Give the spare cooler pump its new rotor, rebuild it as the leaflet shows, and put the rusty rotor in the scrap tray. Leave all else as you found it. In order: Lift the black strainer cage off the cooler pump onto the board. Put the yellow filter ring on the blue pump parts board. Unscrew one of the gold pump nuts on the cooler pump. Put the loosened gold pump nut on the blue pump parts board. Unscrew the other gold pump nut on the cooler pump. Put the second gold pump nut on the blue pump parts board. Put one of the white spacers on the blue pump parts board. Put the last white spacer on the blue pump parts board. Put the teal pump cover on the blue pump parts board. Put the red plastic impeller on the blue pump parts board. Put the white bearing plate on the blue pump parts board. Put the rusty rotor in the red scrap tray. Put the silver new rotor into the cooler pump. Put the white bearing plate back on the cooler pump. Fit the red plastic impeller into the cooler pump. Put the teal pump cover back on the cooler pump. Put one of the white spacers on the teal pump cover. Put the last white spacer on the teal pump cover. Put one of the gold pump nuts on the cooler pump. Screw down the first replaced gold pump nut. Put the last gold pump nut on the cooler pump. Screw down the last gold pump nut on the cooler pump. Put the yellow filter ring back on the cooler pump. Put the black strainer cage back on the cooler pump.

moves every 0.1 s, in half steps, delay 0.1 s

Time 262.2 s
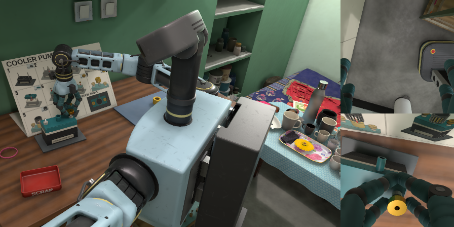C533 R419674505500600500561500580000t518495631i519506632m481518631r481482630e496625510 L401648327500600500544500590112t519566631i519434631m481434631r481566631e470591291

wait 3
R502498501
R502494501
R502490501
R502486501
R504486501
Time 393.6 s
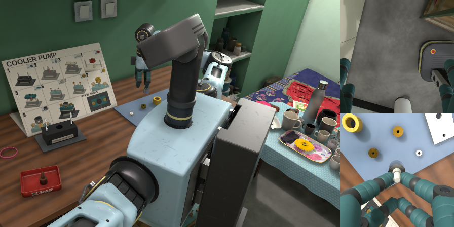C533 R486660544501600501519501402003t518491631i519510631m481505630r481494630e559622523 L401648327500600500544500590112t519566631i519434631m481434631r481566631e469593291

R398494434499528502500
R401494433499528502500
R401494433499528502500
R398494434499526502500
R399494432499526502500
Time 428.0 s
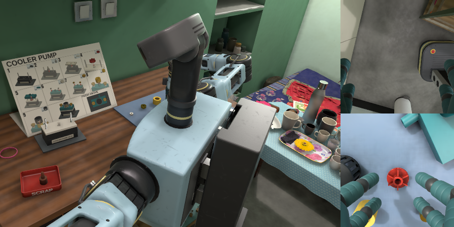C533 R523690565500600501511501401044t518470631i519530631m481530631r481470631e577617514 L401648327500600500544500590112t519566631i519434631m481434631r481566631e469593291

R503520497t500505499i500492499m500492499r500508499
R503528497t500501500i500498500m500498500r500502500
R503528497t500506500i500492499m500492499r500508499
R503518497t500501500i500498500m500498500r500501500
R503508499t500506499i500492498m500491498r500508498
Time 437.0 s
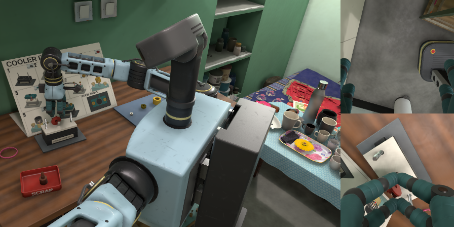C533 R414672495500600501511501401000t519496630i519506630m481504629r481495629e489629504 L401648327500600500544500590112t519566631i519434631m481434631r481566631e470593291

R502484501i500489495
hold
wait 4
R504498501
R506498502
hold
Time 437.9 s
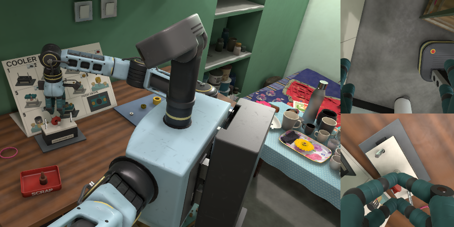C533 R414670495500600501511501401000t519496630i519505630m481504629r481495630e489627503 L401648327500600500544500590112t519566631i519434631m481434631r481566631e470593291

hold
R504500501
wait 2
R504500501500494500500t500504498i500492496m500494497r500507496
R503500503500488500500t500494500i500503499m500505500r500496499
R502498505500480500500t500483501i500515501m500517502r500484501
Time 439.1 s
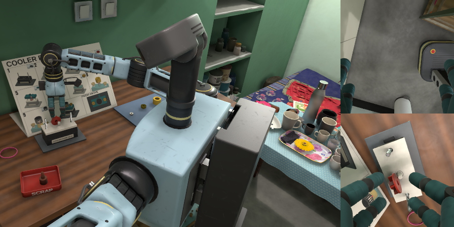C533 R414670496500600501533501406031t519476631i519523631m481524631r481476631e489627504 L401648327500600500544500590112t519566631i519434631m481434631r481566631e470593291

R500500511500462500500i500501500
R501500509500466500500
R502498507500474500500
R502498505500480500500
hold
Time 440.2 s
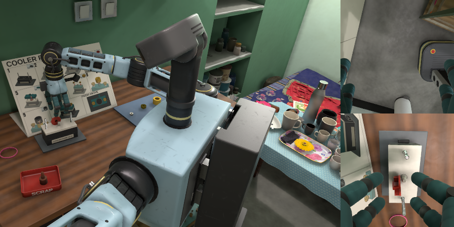C533 R414670499500600501562501421033t519476631i519525631m481525631r481476631e489626504 L401648327500600500544500590112t519566631i519434631m481434631r481566631e470593291

R502526501t500504499i500494499m500494499r500507499
R502524501t500501500i500499500m500500501r500501500
R502518501t500500501i500502501m500501501r500497501
R502512501
hold
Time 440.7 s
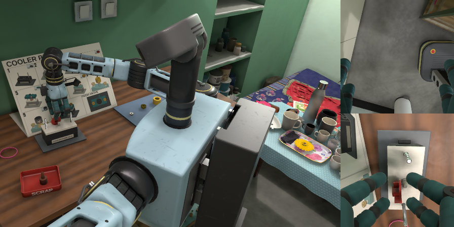C533 R413675499500600501562501421024t519479630i519519630m481520631r481482630e489628504 L401648327500600500544500590112t519566631i519434631m481434631r481566631e470593291

hold
R504498501
R504498501
hold
R502502501
R502506501
R504508501
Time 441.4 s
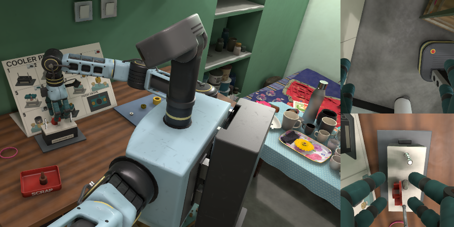C533 R413676499500600501562501421028t519478631i519522631m481522631r481478631e489629504 L401648327500600500544500590112t519566631i519434631m481434631r481566631e470593291

R504508501
R504508501
R502508501
R502508501
R502508501
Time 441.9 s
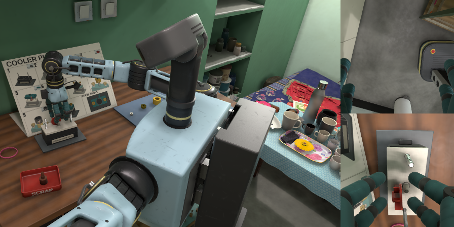C533 R413678499500600501562501421028t519478631i519522631m481522631r481478631e489630504 L401648327500600500544500590112t519566631i519434631m481434631r481566631e470593291

hold
R504502499
hold
hold
hold
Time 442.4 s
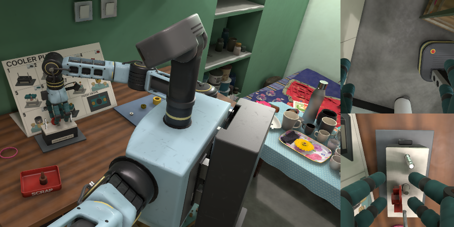C533 R413679499500600501562501421028t519478631i519522631m481522631r481478631e489630504 L401648327500600500544500590112t519566631i519434631m481434631r481566631e470593291

Rt500506500i500495500m500495500r500506500
hold
Rt500506500i500494500m500495500
Rt500506500i500494500m500495500r500506500
Rt500506500i500495500m500495500r500506500
Rt500506500i500494500m500495500r500506500
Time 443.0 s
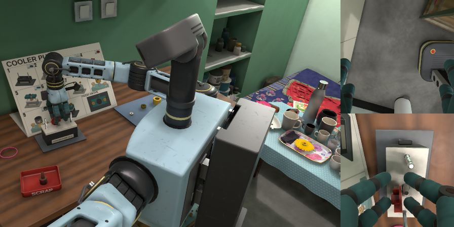C533 R413679499500600501562501421013t519486631i519515631m481516631r481485631e489630504 L401648327500600500544500590112t519566631i519434631m481434631r481566631e470593291

Rt500506500i500494500m500495500r500503500
Rt499506500i500494500m500500499r500500499
Rt499505500i500494500
Rt500501499i500498499m500497499r500504498
Rt500503498i500495497m500491498r500509497
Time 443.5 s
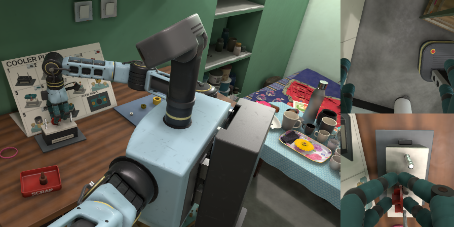C533 R413679499500600501562501421000t518494632i519508632m481515631r481486631e489630504 L401648327500600500544500590112t519566631i519434631m481434631r481566631e470593291

Rt500506496i500490494m500486495r500514495
Rt500507497i500490495m500486495r500514495
hold
Ri500491496
Rt500506497
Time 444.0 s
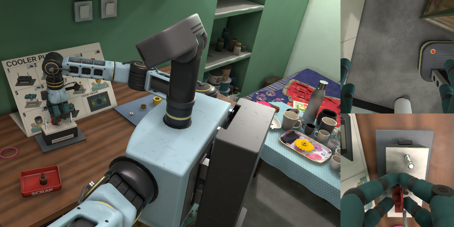C533 R413679499500600501562501421000t519495630i519506630m481513631r481488631e489630504 L401648327500600500544500590112t519566631i519434631m481434631r481566631e470593291

hold
R502496501
R502494501
R504488501
R504484501
R504482501
R503482499
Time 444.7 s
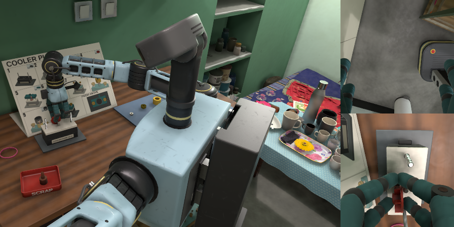C533 R413678499500600501562501421000t519495630i519507630m481513631r481488631e489630504 L401648327500600500544500590112t519566631i519434631m481434631r481566631e470593291

R503486499
hold
hold
hold
R504482501
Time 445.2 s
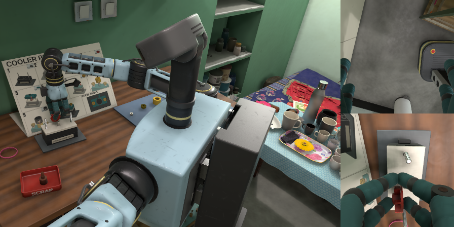C533 R413675499500600501562501421000t519495630i519507630m481513631r481488631e489628504 L401648327500600500544500590112t519566631i519434631m481434631r481566631e470593291

R504464501
R513440507501498503500
R524432515503498503500
R554448532510500508500
R585476547517500512500
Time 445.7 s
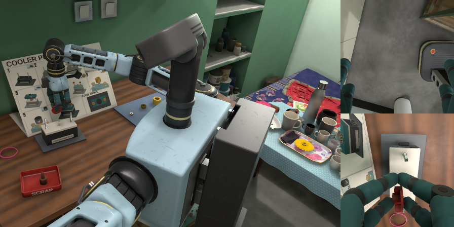C533 R416665500498600503563503422000t519495630i519507630m481513631r481488631e491625506 L401648327500600500544500590112t519566631i519434631m481434631r481566631e470593291

R605498558520500516500
R614508562520500516500
R614518562522500516500
R610528560523500519500
R605544556527500520500
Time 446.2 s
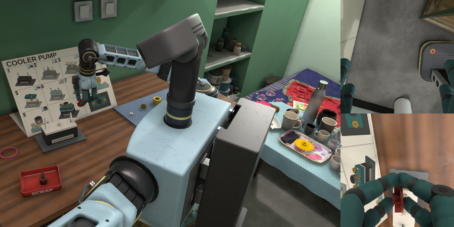C533 R438665513485597519560524424000t519495630i519507630m481513631r481488631e515627521 L401648327500600500544500590112t519566631i519434631m481434631r481566631e470593291

R600558552530500523500
R587566543532500524500
R571570534530500523500
R555576524520500516500
R542580519
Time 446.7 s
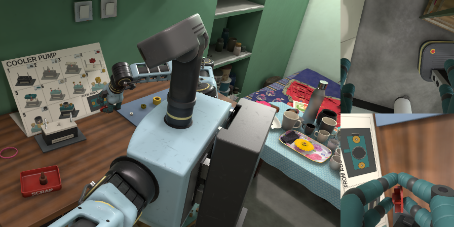C533 R457678524469586541553551433000t519495630i519507630m481513631r481488631e545628525 L401648327500600500544500590112t519566631i519434631m481434631r481566631e469593291

R527574514
R514560507
R506536502500500500500
hold
hold
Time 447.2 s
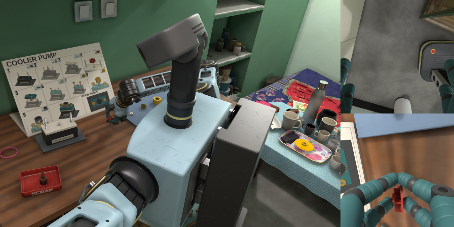C533 R461692526467584542553554434000t519495630i519507630m481513631r481488631e551630524 L401648327500600500544500590112t519566631i519434631m481434631r481566631e469593291

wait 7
R500502500
R500504500
R503504499
R503504499
R504506499
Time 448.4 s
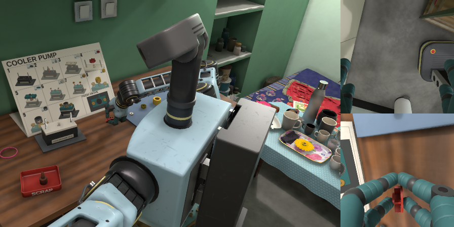C533 R461693526467584543553554434000t519495630i519507630m481513631r481488631e550631524 L401648327500600500544500590112t519566631i519434631m481434631r481566631e469593291

hold
R502506501
R502504501
R503506499
R503504499
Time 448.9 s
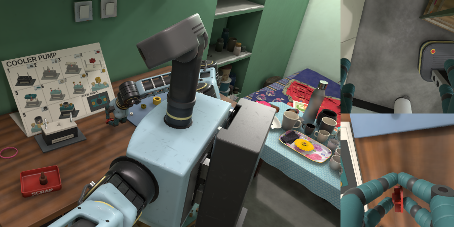C533 R461694526467584543553554434000t519495630i519507630m481513631r481488631e550631524 L401648327500600500544500590112t519566631i519434631m481434631r481566631e469593291

R503504499
R502504501
R502504501
R502504501
R500504500
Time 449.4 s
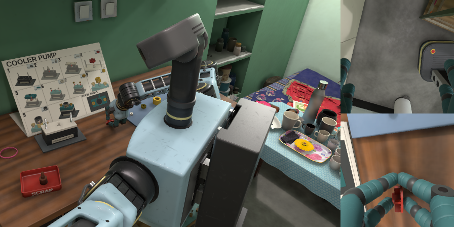C533 R461695526467584543553554434000t519495630i519507630m481513631r481488631e550631524 L401648327500600500544500590112t519566631i519434631m481434631r481566631e469593291

R500504500
hold
R503500499
hold
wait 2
R502500501
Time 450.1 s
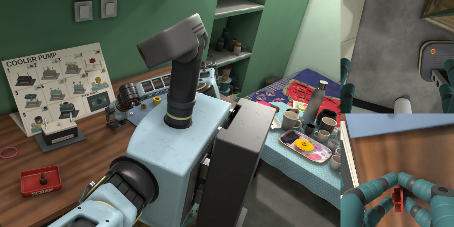C533 R461696526467584543553554434000t519495630i519507630m481513631r481488631e550632524 L401648327500600500544500590112t519566631i519434631m481434631r481566631e469593291

R502502501
R502504501
R503504499
hold
R503504499
hold
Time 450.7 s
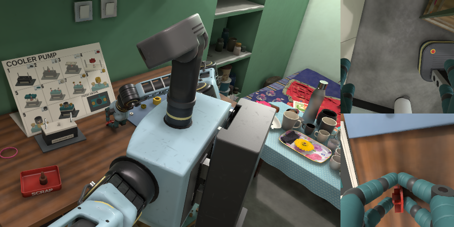C533 R461697526467584543553554434000t519495630i519507630m481513631r481488631e550632524 L401648327500600500544500590112t519566631i519434631m481434631r481566631e469593291

R502500501
hold
hold
hold
hold
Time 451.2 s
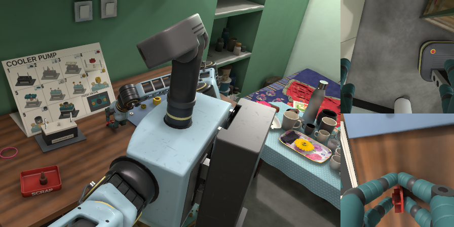C533 R461697526467584543553554434000t519495630i519507630m481513631r481488631e550632524 L401648327500600500544500590112t519566631i519434631m481434631r481566631e469593291

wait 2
Rt500503498i500494497m500490496r500510496
R500498500t500494500i500503499m500498498r500501498
Rt500485501i500513501m500508500r500492500
Rt500483501i500516501m500510500r500490500
Rm500511500r500489500
Rm500506500r500494500
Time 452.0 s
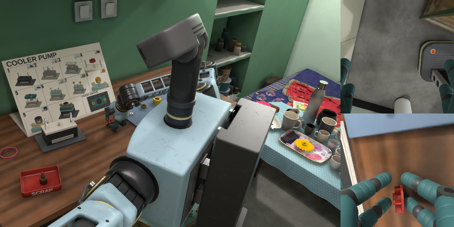C533 R461697526467584543553554434017t519483631i519515631m481518631r481483631e550632524 L401648327500600500544500590112t519566631i519434631m481434631r481566631e469593291

Rm500502500
hold
hold
hold
R505498498
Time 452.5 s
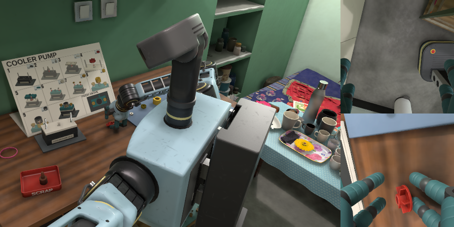C533 R461696526467584543553554434030t519477631i519523631m481523631r481477631e550632524 L401648327500600500544500590112t519566631i519434631m481434631r481566631e469593291

R506496496
R509494493
R509492493
R510490491
R510490489
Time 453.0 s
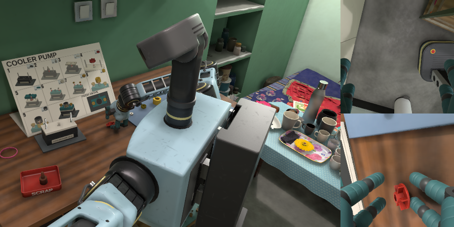C533 R462695525467584543553554434030t519477631i519523631m481523631r481477631e551631524 L401648327500600500544500590112t519566631i519434631m481434631r481566631e469593291

R510488489
R510488489
R511488487
R511488487
R514486486
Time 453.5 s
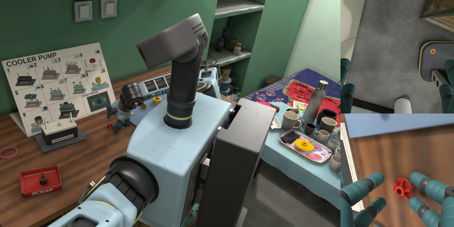C533 R464693522467584543553554434030t519477631i519523631m481523631r481477631e552630524 L401648327500600500544500590112t519566631i519434631m481434631r481566631e469593291

R514486484
R511488487
R507492492
hold
hold
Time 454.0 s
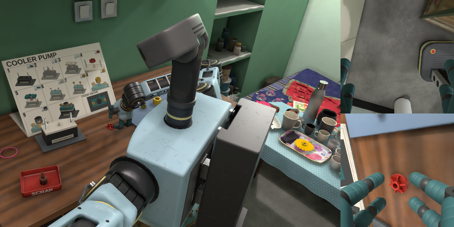C533 R466691519467584543553554434030t519477631i519523631m481523631r481477631e554629524 L401648327500600500544500590112t519566631i519434631m481434631r481566631e469593291

Rt500499500i500502500m500501500r500499500
R501498503497500497500t500490500i500510500m500510500r500490500
R499496504490500492500
R497494508483500488500
R494494511479500482500
R493492514474500478500
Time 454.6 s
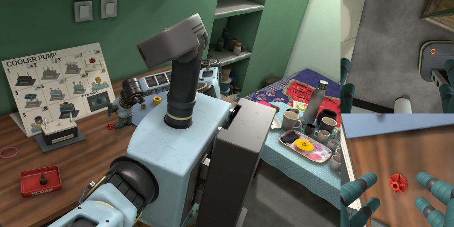C533 R466690520472589537555546431048t519467631i519532631m481532631r481468631e553629524 L401648327500600500544500590112t519566631i519434631m481434631r481566631e469593291

R492490516470500477500
R492488516468500476500
R493488514468500476500
R493488513470500477500
R493490513474500478500
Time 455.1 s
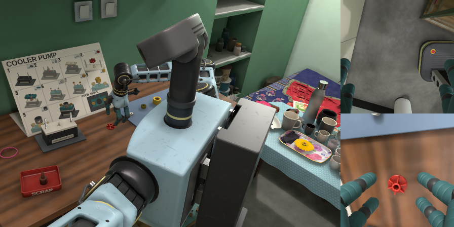C533 R464689523489598515561518423050t519467631i519533631m481533631r481467631e547630525 L401648327500600500544500590112t519566631i519434631m481434631r481566631e469593291

R494492511481500483500
R497494508485500488500
R501496504492500493500
hold
R502498501
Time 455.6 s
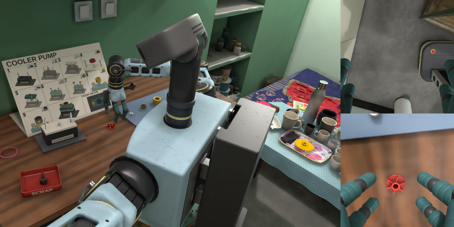C533 R463687525500600501562501422050t519467631i519533631m481533631r481467631e540631525 L401648327500600500544500590112t519566631i519434631m481434631r481566631e469593291

hold
hold
R500500500500506500500t500502500i500497500m500497500r500503500
R498500499499514502500t500505499i500492499m500492499r500508499
R496502499499522502500t500501500i500498500m500498500r500502500
R494502498500528500500t500505499i500493499m500493499r500507499
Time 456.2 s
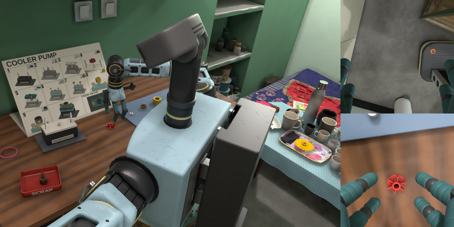C533 R463687525500600501558501419043t519470631i519529631m481529631r481471631e539631525 L401648327500600500544500590112t519566631i519434631m481434631r481566631e469593291

R492504499500536500500t500502500i500498500m500498500r500502500
R490504499500540500500t500501500i500501500m500501500r500499500
R488504498500542500500t500499501i500503501r500498501
R490502499500542500500
R490502499502542501500
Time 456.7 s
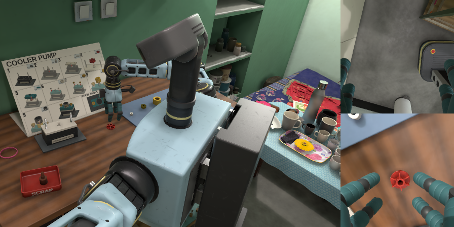C533 R461688524500600501533501406041t519471631i519528631m481528631r481472631e537632525 L401648327500600500544500590112t519566631i519434631m481434631r481566631e469593291

R490502499501542503500
R490504499499542502500
R490504499499542502500e487498500
R490504499500542500500
R490504499500542500500
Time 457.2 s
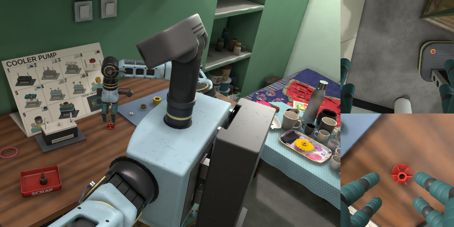C533 R458689524500600501500501400042t519471631i519529631m481529631r481471631e534633525 L401648327500600500544500590112t519566631i519434631m481434631r481566631e469593291

R492504499500542500500
R494504500500542500500
R494506500500542500500
R494508500500542500500
R496516501502540501500
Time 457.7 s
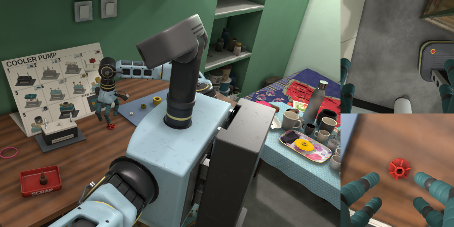C533 R456690524501600501468501405042t519471631i519529631m481529631r481471631e532633524 L401648327500600500544500590112t519566631i519434631m481434631r481566631e469593291

R497522501501536503500
R501522503499528502500
R503516503499522502500
hold
R502504501
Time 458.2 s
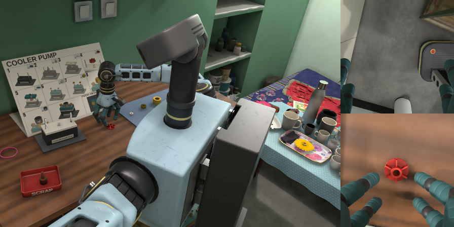C533 R455694524500600501448501415042t519471631i519529631m481529631r481471631e531635524 L401648327500600500544500590112t519566631i519434631m481434631r481566631e469593291

hold
hold
hold
R502504501
R502510501
R504514501
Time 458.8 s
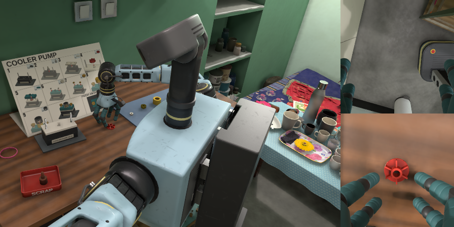C533 R455696524500600501446501416042t519471631i519529631m481529631r481471631e531635524 L401648327500600500544500590112t519566631i519434631m481434631r481566631e469593291

R503512499
R503508499
hold
hold
hold
hold
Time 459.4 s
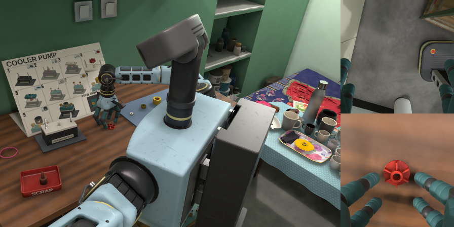C533 R455698524500600501446501416042t519471631i519529631m481529631r481471631e531636524 L401648327500600500544500590112t519566631i519434631m481434631r481566631e469593291

R502500501
R502502501
R503504499
R503506499
R503506499
R502506501
R502504501
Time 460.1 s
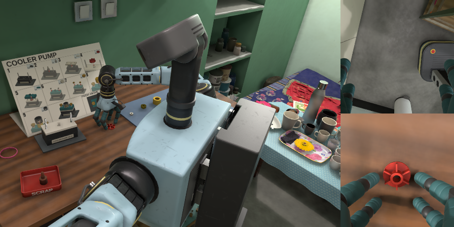C533 R455699524500600501446501416042t519471631i519529631m481529631r481471631e531636524 L401648327500600500544500590112t519566631i519434631m481434631r481566631e469593291

R502504501
R502504501
R500504500
R502500501
hold
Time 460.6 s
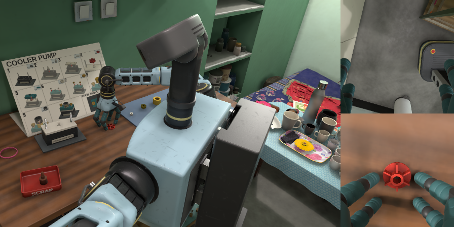C533 R455700524500600501446501416042t519471631i519529631m481529631r481471631e531637524 L401648327500600500544500590112t519566631i519434631m481434631r481566631e469593291

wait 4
R500496500
R501492498
R501492498
hold
hold
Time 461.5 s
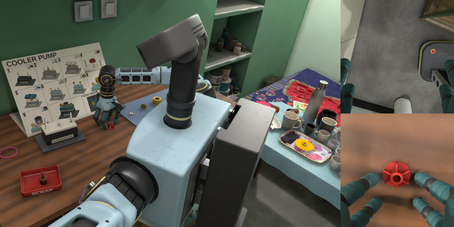C533 R455699524500600501446501416043t519471631i519529631m481529631r481471631e531636524 L401648327500600500544500590112t519566631i519434631m481434631r481566631e469593291

hold
Rt500505500i500495500m500496501r500506500
hold
Rt500505500i500495500m500495500r500506500
Rt500505500i500494500m500494500r500506500
Rt500505500i500494500m500494500r500506500
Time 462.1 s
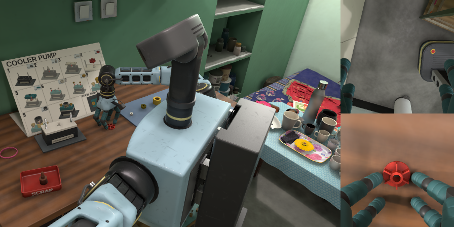C533 R455699524500600501446501416034t519475631i519525631m481526631r481476631e531636524 L401648327500600500544500590112t519566631i519434631m481434631r481566631e469593291

Rt500505500i500494500m500494500r500506500
Rt500505500i500494500m500494500r500506500
Rt500505500i500494500m500494500r500506500
Rt500505500i500494500m500494500r500506500
Rt500506500i500494500m500494500r500506500
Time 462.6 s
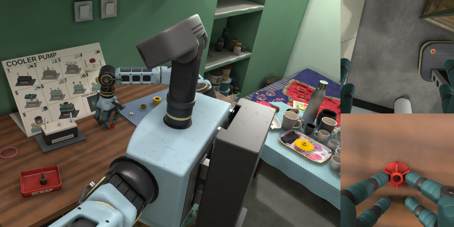C533 R455699524500600501446501416018t519483631i519517631m481517631r481485631e531636524 L401648327500600500544500590112t519566631i519434631m481434631r481566631e469593291

Rt500506500i500494500m500494500r500506500
Rt500507499i500493499m500494499r500506499
R502500501t500502499i500492499m500494500r500506500
Ri500495499m500495500
Ri500496498m500495500r500503500
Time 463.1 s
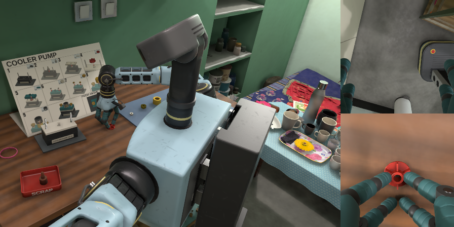C533 R455698524500600501446501416014t519485632i519515633m481509631r481493631e531636524 L401648327500600500544500590112t519566631i519434631m481434631r481566631e469593291

Rt500507498i500492497m500497498r500503498
Rt500511497i500487495m500492496r500508496
R503496499t500511496i500485494m500491495r500510495
R503494499
R503488499
R502484501t500508497
